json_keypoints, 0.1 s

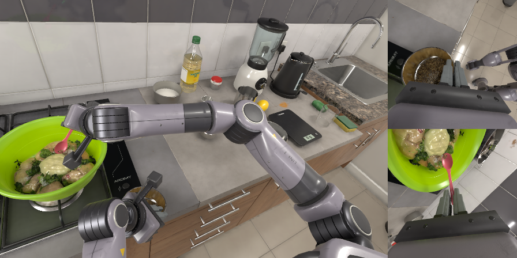R 697 -270 218, 73 -33 -60, 67 46 57, 11. L 429 -188 86, -28 -54 -80, -88 48 -2, 8. Camera 357 43 624, 11 -73 -68, -94 -30 17
{"right": {"points": [608.9, -230.6, 290.0, 686.2, -277.1, 209.5, 707.3, -262.6, 227.4]}, "left": {"points": [461.9, -123.7, 181.5, 416.4, -181.7, 85.8, 440.8, -195.1, 86.3]}}

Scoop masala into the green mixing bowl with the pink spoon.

{"right": {"points": [608.3, -229.1, 289.0, 690.4, -273.4, 212.8, 703.7, -264.0, 224.4]}, "left": {"points": [461.6, -123.8, 181.6, 419.8, -183.8, 85.9, 437.3, -193.4, 86.4]}}
